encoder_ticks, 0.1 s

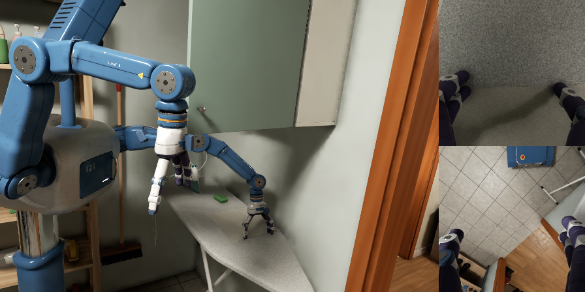R joints 162 0 80 0 -81 -90, 546 -225 1331, 0 0 -100, 0 100 0, 126, tips 0 -75 146, 12 74 147, -12 74 147. L joints 99 24 47 12 -46 9, 674 418 897, 16 -16 -97, -75 -66 -2, 111, tips 0 64 146, 12 -64 147, -12 -64 147. Torso joints 831. Camera 800 -769 1601, -26 93 -26, 96 29 7
3890,2048,2960,2048,1128,1024,126,0,-75,146,12,74,147,-12,74,147,3175,2322,2579,2187,1522,2146,111,0,64,146,12,-64,147,-12,-64,147,831

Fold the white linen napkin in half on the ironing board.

3890,2048,2959,2048,1128,1024,126,0,-75,146,12,74,147,-12,74,147,3194,2324,2595,2173,1527,2157,112,0,65,146,12,-63,147,-12,-64,146,831
